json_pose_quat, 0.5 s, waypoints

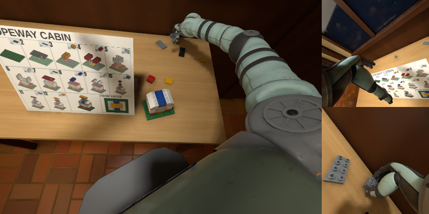R 681 -493 719, 10 -4 -99, 94 -33 11, 27, tips 13 20 104, 17 60 105, 3 60 105. L 468 3 1178, 0 0 -100, -100 0 0, 81, tips 13 10 103, 18 -89 104, 3 -90 105. Base. Head -30 55. Camera 161 -38 1270, 31 -29 -91, -49 -87 11
{"right": {"position": [0.681, -0.493, 0.719], "rotation": [0.046, 0.815, 0.577, 0.031], "gripper": 0.027, "thumb": [0.013, 0.020, 0.104], "index": [0.017, 0.060, 0.105], "middle": [0.003, 0.060, 0.105]}, "left": {"position": [0.468, 0.003, 1.178], "rotation": [0.001, -0.707, 0.707, 0.000], "gripper": 0.081, "thumb": [0.013, 0.010, 0.103], "index": [0.018, -0.089, 0.104], "middle": [0.003, -0.090, 0.105]}, "base": [0.000, 0.000, 0.000], "head": [-0.524, 0.960]}

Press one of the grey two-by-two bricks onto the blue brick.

{"right": {"position": [0.666, -0.487, 0.750], "gripper": 0.012, "thumb": [0.014, 0.035, 0.101], "index": [0.017, 0.049, 0.103], "middle": [0.003, 0.053, 0.103]}, "head": [-0.522, 0.959]}
